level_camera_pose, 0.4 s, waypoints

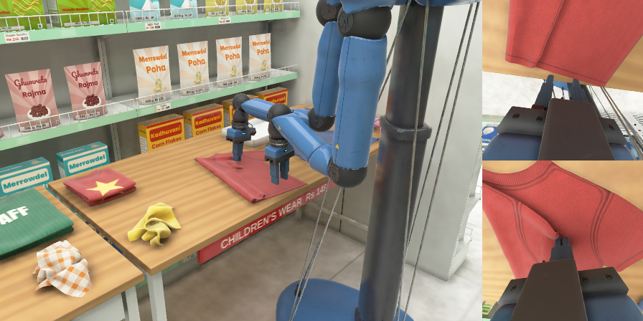R -25 634 1498, -10 99 -9, 71 13 69, 2. L 123 591 1218, 3 100 4, 72 -5 69, 36. Base. Camera 1454, -1 40 92, 100 1 0
R494659625490599491571513569002 L531648554503600504572495569036 B500500500

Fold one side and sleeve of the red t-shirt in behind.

R493658624490599490571514568003
